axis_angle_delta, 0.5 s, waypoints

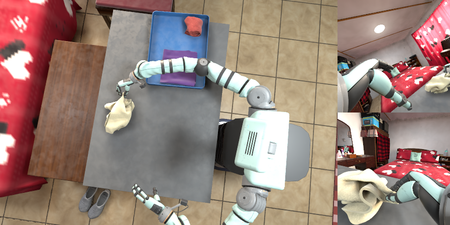R 813 -182 833, 13 70 -70, 98 0 18, 1, tips 13 30 106, 17 43 106, 3 44 106. L 603 227 1071, 50 -52 -70, -76 14 -64, 81, tips 13 10 103, 18 -89 104, 4 -89 105. Base. Camera 531 18 2034, 2 -12 -99, -99 -13 0

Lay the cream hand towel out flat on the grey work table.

right position: -2.1 1.0 7.2; rotation: -0.95 -0.27 -0.16 10.6; gripper: 0.0; thumb: 0.1 1.9 -0.7; index: -0.1 -1.0 -0.4; middle: 0.0 -0.6 -0.3
left position: -0.3 -0.5 -0.5; rotation: -0.70 0.51 -0.50 5.7; gripper: 5.9; thumb: 0.0 -1.5 0.1; index: 0.0 1.8 0.1; middle: 0.0 1.2 0.0
base: 0.0 0.0 0.0
